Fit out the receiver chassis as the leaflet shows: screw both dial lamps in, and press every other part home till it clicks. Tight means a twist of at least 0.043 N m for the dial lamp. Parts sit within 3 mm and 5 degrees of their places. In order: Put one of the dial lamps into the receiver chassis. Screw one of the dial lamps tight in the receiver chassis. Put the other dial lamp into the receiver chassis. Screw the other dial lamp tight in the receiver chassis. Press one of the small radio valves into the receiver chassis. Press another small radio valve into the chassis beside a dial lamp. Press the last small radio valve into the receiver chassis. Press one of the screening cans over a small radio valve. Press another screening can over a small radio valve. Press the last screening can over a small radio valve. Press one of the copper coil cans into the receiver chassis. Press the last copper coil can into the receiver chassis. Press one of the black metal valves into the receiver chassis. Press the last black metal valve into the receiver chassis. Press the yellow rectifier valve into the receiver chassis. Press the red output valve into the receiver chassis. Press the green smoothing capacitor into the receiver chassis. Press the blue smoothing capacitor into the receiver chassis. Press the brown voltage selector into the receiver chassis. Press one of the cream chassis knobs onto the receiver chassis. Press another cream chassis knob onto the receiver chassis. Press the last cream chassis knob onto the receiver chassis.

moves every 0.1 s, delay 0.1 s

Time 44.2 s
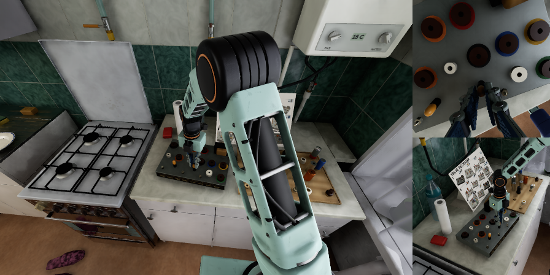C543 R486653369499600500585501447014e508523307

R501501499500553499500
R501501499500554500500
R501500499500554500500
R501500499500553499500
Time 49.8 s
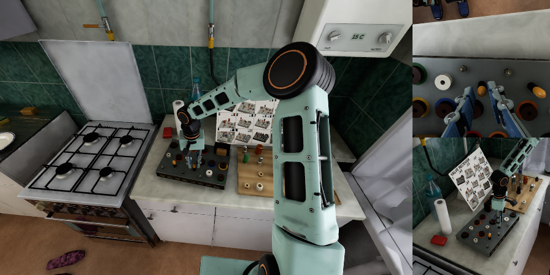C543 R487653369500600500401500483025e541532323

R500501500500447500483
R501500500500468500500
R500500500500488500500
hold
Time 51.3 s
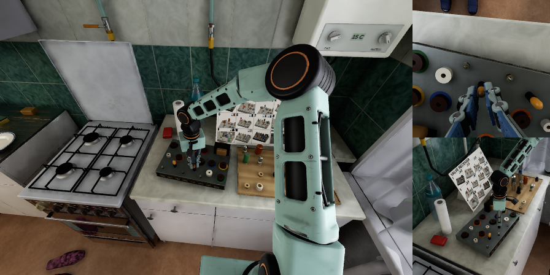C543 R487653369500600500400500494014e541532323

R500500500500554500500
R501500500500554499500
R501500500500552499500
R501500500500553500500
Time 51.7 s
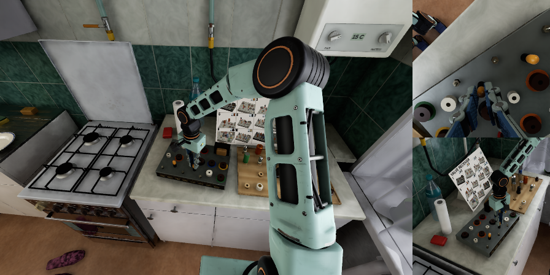C543 R486653369500600500421500561014e535529320

R501500500500554500500
R501500500500554499500
R502500500500553499500
R502500499500553499500
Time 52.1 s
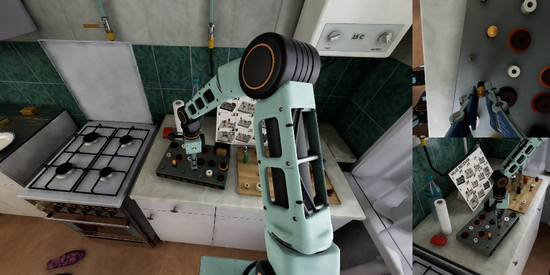C543 R486653369500600500490500599014e528526317

R502500499500554499500
R502500499499554499500
R502500498499553500500
R501500498500552499500
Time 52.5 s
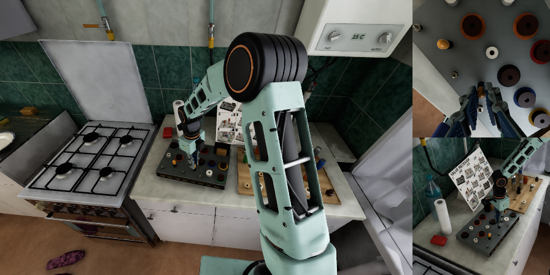C544 R486654369499600500572501569014e520524313

R501500498500554499500
R501500498499553500500
R501500497499553500500
R501500497499553499500
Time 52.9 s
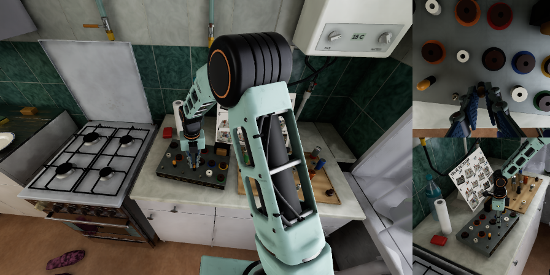C544 R486654369499600500600501505014e515523310

R501500497499553499500
R500500497499554500500
R500500497500553500500
R500500497500553500500
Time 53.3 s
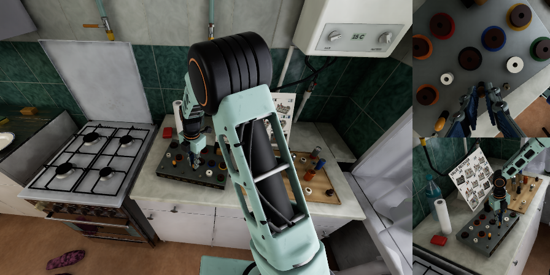C544 R487654369500600500572501431014e508524307

R500500497499553500500
R500500498499553500500
R500500498500553500500
R499500498500553500500
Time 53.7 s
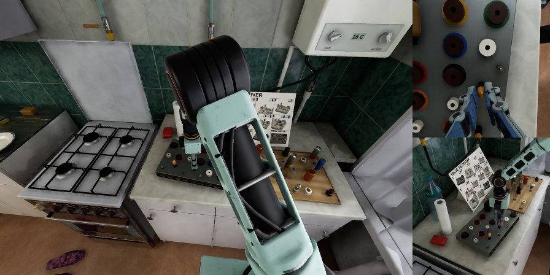C543 R487654369500600501490501401014e499525304

R499500498499553500500
R500500499499553500500
R500500499500549500514
R500500499500530499511
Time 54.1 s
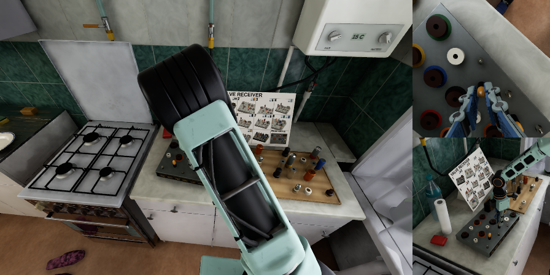C543 R487654369499600500422500437014e492528301

R500500500500511499500
R500500501
hold
hold
R500500500500475500500
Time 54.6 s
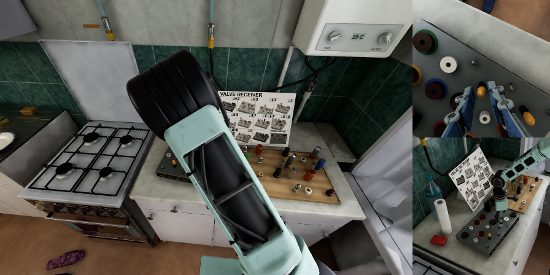C543 R487654369500600500416501445025e490528300

R500500500500451500500
R500500500500444500500
R500500500499444500500
R500500501500443500500
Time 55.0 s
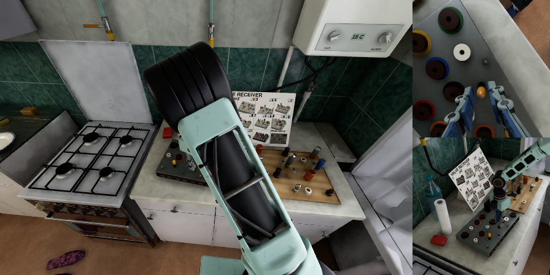C543 R486654369500600501459501409025e495526302

R500500501500443500500
R500500499500443500500
R500500500500443500500
R500500500499443500500
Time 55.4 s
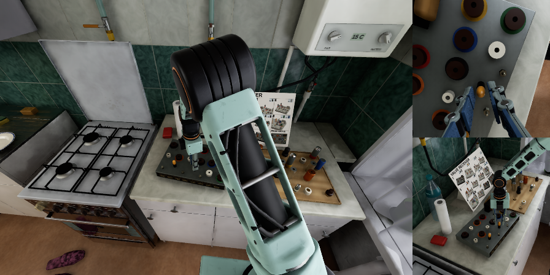C543 R486654369500600501544500410025e503524306

R500500500499443500500
R500500500500443500500
R500500499500443501500
R500500499499443500500
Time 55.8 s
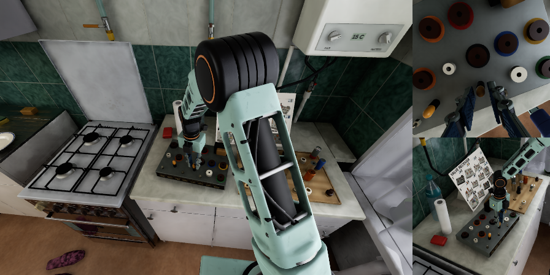C543 R486654368500600500599500486025e513523310

R500500500500444500500
R500500500500443500500
R500500500500443500500
R500500500500444500500
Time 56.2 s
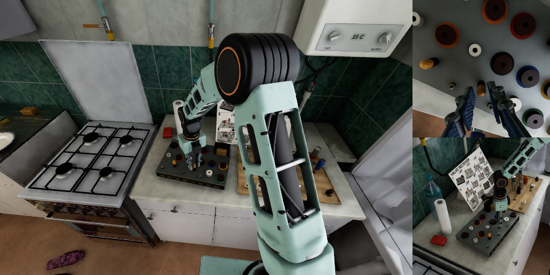C543 R487654368500600500575500566025e520524313

R500500500500443500500
R501500500499443500500
R500500500499444500500
R500500500500443500500
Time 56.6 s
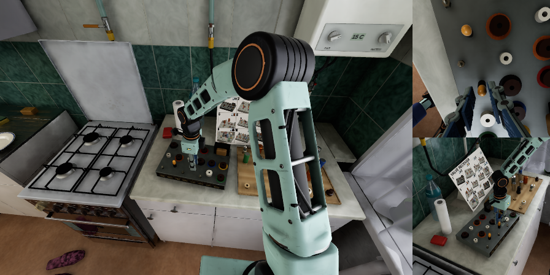C543 R487654368500600500499500600025e528526317

R500501500500443500500
R500501500500443500500
R500500500500444501500
R500500500500443500500
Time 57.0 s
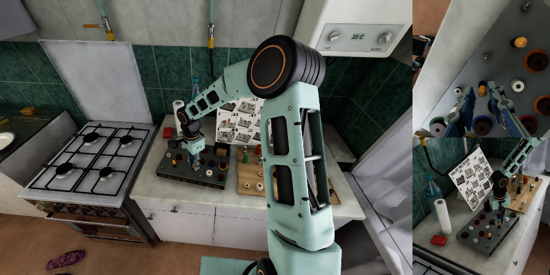C543 R487654369501600500430500572025e533528320

R500500500500443500500
R499500500500443500500
R500500500500444500500
R500500500500443500500
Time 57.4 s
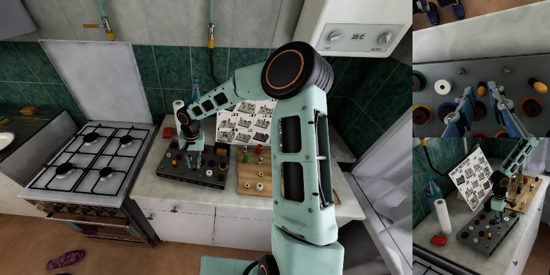C543 R486654369500600500402500482025e543533324

R500500500500447500483
R501500500499467500500
hold
R500500500500499500500
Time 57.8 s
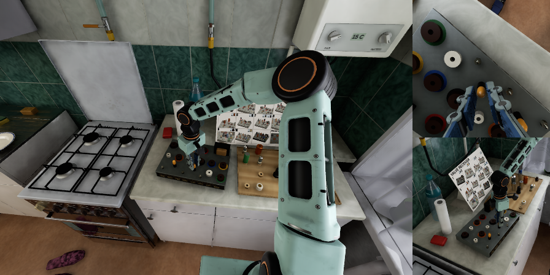C543 R487654369500600500430500429014e547537326

hold
hold
hold
hold
R500500500500522500500
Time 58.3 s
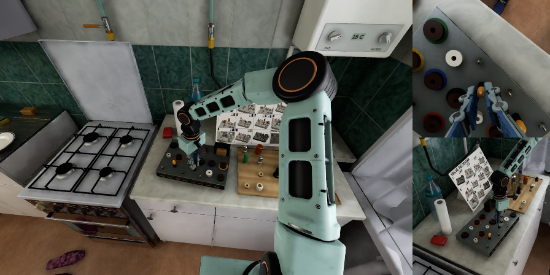C543 R487654369500600500430500429014e547536326

R500500500500545500500
R500500500500553500500
R500500500500553500500
R500501500500553499500
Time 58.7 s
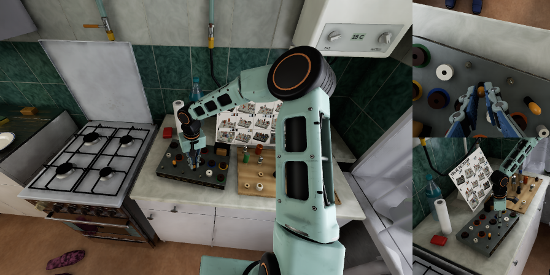C543 R487654369499600500401499484014e541532323

R501501500500553499500
R501501500500553499500
R502501500500553499500
R502501500500553499500
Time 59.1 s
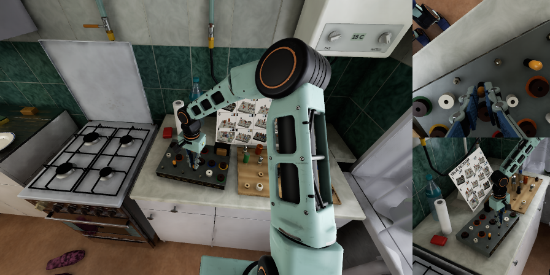C543 R486654369500600500421500561014e534528320

R502501500500553499500
R502501500500553499500
R502501500500553499500
R502501499499552499500
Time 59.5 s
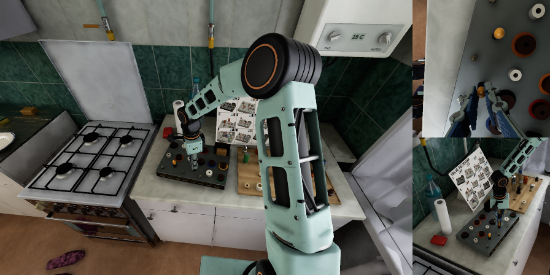C543 R486654369499600500480500598014e529526317

R503501499499552499500
R502501498500554499500
R502501498500554499500
R502501498499553500500
